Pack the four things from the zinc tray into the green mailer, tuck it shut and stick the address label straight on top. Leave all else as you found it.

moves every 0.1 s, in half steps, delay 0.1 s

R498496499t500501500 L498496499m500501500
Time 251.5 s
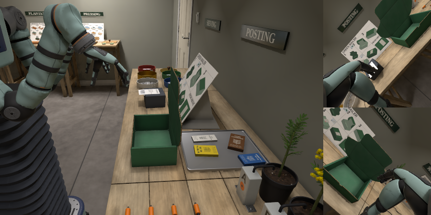C526 R463550396499600500600501505080t513490603i518589604m503590605e397564383 L423569494500600500400500495081t513510603i518411604m503410605e358584493

R497494489500496500500t500505501i500495501m500495500 L498496495500504500500t500494501i500506501m500506500
R494492474500490500500e505500473 L499494486501510498500t500489501i500511501m500512500e500498516
R491488454500484500500t500504501i500496501m500495500e509502450 L501490469502518496500t500488501i500512501m500512500e502496535
R490484438500476500500t500505501i500498501m500499500e512500436 L503488452502526496500t500488500i500511500m500512500e506492551
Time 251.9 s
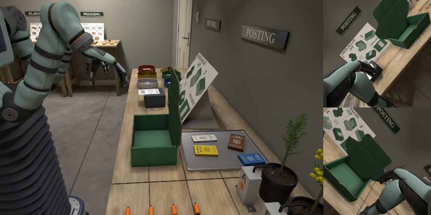C526 R462549392499600499599501510078t513494604i518584605m503585605e397564381 L423568492501600500400501500070t513502605i518420606m503419605e358584494

R491484427500472500500t500509501i500495501m500499500e511496424 L503486440503532495500t500489500i500511500m500512500e516486559
R492484423500472500500t500499500i500499500m500499500e510492410 L505482437503536495500t500493500i500505500m500507500e525482550
R492484423502472501500t500497499i500501499e504486395 L505480437502538496500t500492500i500504500
R491484425502472501500e497480392 L505480437502538496500t500499500m500502500
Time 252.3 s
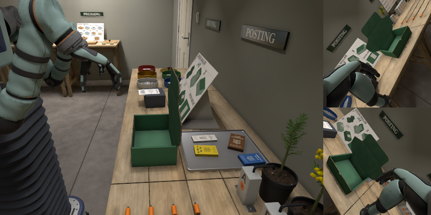C526 R460546377500600499595500531072t513498605i518581606m503584605e399563365 L424566479504600503403503525047t513491605i518431606m503431605e361581504

R491484425500472500500e491476395 L506480435503538495500t500497500
R490482426500472500500e486472404 L507478433503540495500t501487498i500509499m500506499e541480508
R489482428502472501500e482468411 L507478433503538495500t500498500i500502500m500502500e546474516
R488482430502472501500e478466418 L509480437502538496500t500493499i500505499m500503499e542480493
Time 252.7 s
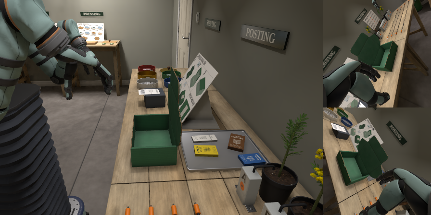C526 R459543360500600499586501550075t513496604i518583605m503583605e397557342 L426562464509600504415505552034t513482604i518437605m504435605e369578504

R489486428500472500500e475466425 L508480439500538496500t499505500i500497500m500499500
R488486425500474500500e473462431 L507478436501538494500e537482477
R488484425500474500500e478462443 L505480437503538495500e543472496
R490484426500472500500e485462456 L504480438503538495500i500499500e541472491
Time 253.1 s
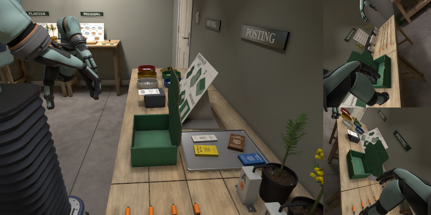C526 R456540344500600499574501567075t513496604i518583605m503583605e392549324 L428558450513599503433506574038t513485604i518435605m504435605e378573501

R490484426500472500500e484458457 L504480441500538496500e537478477
R489484428500472500500e484454457 L506480442500538496500e538472484
R489484428500472500500e487448461 L506482442503536495500e541468488
R490482426498472499500e490444467 L506484442503536495500e541464488
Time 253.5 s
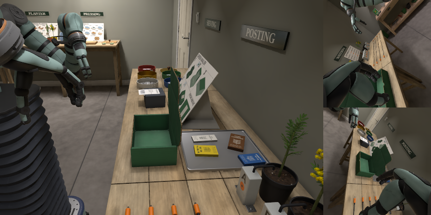C526 R455538327500600500557500582075t513496604i518583605m503583605e388540314 L430554436517599502457506590039t512486604i518434605m504435605e388567499

R488484425498472499500e491440470 L507486440502538496500e538464484
R486484429498474499500e492434473 L506484442500538496500e538460484
R488484439498478499500e496440482 L506484442501538494500e536460479
R491486454498482499500e503450490 L504484441503538495500e537456474
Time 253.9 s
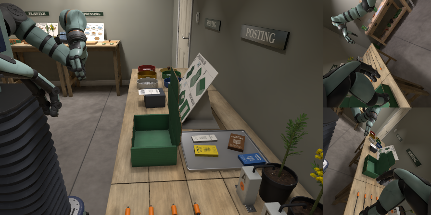C526 R452535311500600500539500592075t513496604i518583605m503583605e385527307 L432552422520598499485504599039t512487604i518434605m504435605e397558496

R494490474498488499500e504468497 L505482439503538495500e540446476
L508480439501538494500e540440476
L509480441500536496500e535438473
L506482446502534496500e531438471
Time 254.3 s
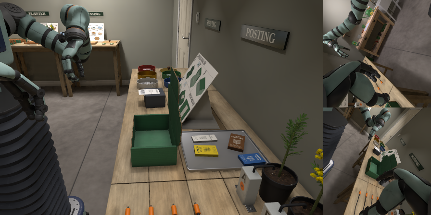C526 R452534305501600500532500595075t513496604i518583605m503583605e385520305 L434549408523597495514502599039t512487604i518434605m504435605e405546490

R496496503 L502484458500528496500e522450476
L501488473499518497500e514466483
L500490487499510497500e507480488
hold
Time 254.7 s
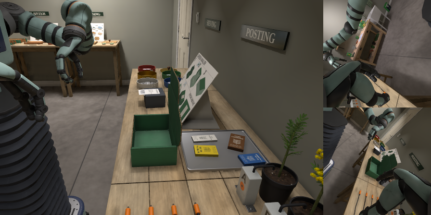C526 R452534305501600499532500595075t513496604i518583605m503583605e385520305 L435546399524597492532500595039t512487604i518434605m504435605e411535485

hold
hold
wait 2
R496496503
R494494503 L495494504
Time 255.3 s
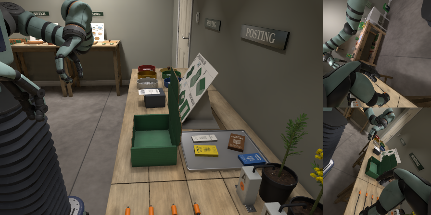C526 R452534305501600499532500595075t513496604i518583605m503583605e385520305 L435546399524597492532500595039t512487604i518434605m504435605e411535485

hold
R495494504
hold
hold
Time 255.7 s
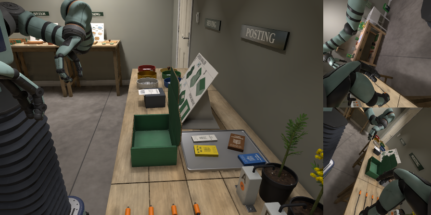C526 R451533306501600499532500595075t513496604i518583605m503583605e385520305 L435546399524597492532500595039t512487604i518434605m504435605e411534485

hold
R499502506e503498499 L501502503e505496503
R499512506499500502500e498502495 L501512503e511498508
R498524504e496512491 L500524504e514508512
R499536502e496524491 L498536504e515520510
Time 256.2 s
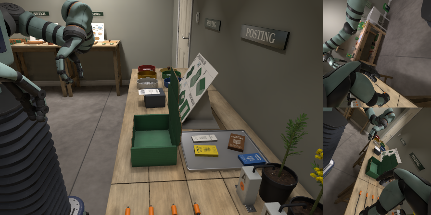C526 R451535306500600499532501595075t513496604i518583605m503583605e384520304 L436547399524597492532500595039t512487604i518434605m504435605e412534486

R499544502e496532491 L499544502499500502500e513528509
R498546504e495536493 L499546502e512532507
R496540503e497534494 L498540504e512532507
R496536503e500532496 L496536503e513532505
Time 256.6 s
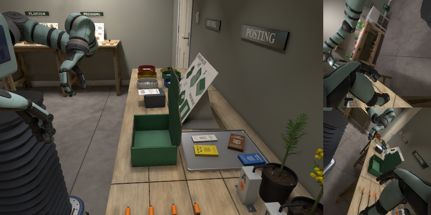C526 R452545306500600499532501595075t513496604i518583605m503583605e382526302 L436558400524597492532500595039t512487604i518434605m504435605e415540489

R496532503502500501500e502532496 L496534503e514530503
R497534501e502534496 L498534504e514532503
R498534504e502534496 L499534502e515532501
R498536504e500536496 L497536501e515532501
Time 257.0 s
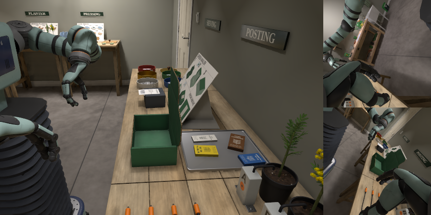C526 R452554306499600500532501595075t513496604i518583605m503583605e381534301 L436566400524597491532500595039t512487604i518434605m504435605e417547491

R497534501e500534496 L496536503e515532501
R497534501e500534496 L498534504e517532502
R496534503e500536496 L499536502e517534502
R496536503e500536496 L497536501e518534501
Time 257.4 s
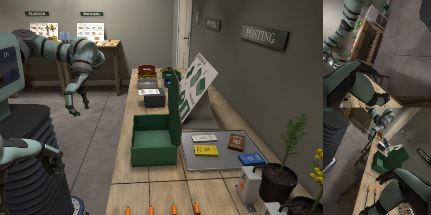C526 R452563306499600500532501595075t513496604i518583605m503583605e381541299 L436575400524597491532500595039t512487604i518434605m504435605e421555492

R496534503e500534496 L496536503e518534501
R496534503e500534496 L496534503e520532501
R496534503e500534496 L496534503e520530501
R495534502e498532495 L496534503e521528502
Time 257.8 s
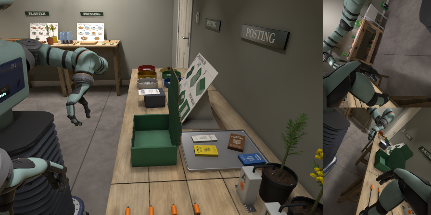C526 R452572306499600500532501595075t513496604i518583605m503583605e380548298 L436584400524597491532500595039t512487604i518434605m504435605e425562493

R495526502e497528496 L496526503e522524501
R495514502e501522498 L496516503e521514500
R494502503499500497500 L496504503501500498500e512498499
R494496503 Le503492499
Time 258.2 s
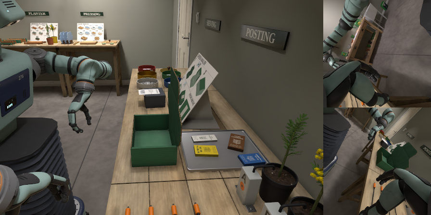C526 R452578306499600500532501595075t513496604i518583605m503583605e379553297 L436590400524597491532500595039t512487604i518434605m504435605e429567495

L495496502
hold
L499500502
hold
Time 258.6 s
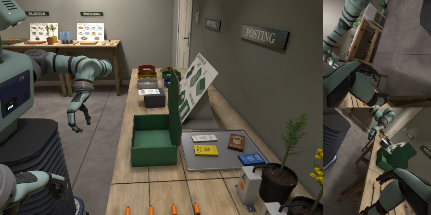C526 R451577306501600499532501595075t513496604i518583605m503583605e378553297 L435590400525597492532500595039t512487604i518434605m504435605e430565495

B505499506
B516497520
B529494535
B540492548
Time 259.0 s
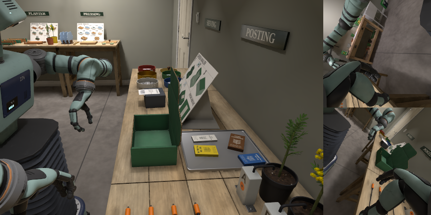C526 R456577309501600499530500595075t513496604i518583605m503583605e385553298 L438589402525596493530499595039t512487604i518434605m504435605e431565497

B549492559
B554491566
B556491567
B554491565
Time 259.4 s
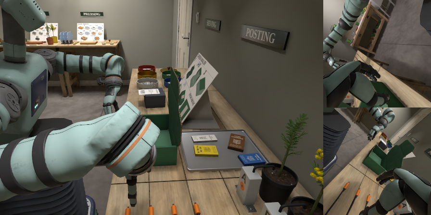C526 R498578330500600500513500599075t513496604i518583605m503583605e427554307 L463590418525597497513500599039t512487604i518434605m504435605e438565511

B548492559
B540493548
B529495535
B516497519
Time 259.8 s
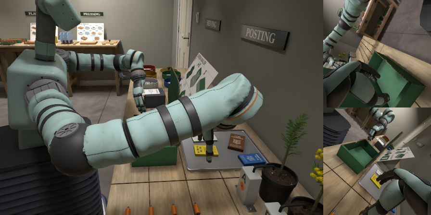C526 R534578359500600499495501600075t513496604i518583605m503583605e468553323 L484590440525597501495500600039t512487604i518434605m504435605e443565527

hold
hold
hold
hold
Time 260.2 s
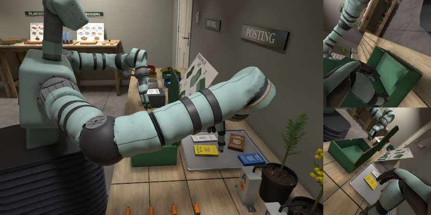C526 R539577365501600500492500600075t513496604i518583605m503583605e475553327 L487590444526597502492500600039t512487604i518434605m504435605e444565530

hold
hold
hold
hold
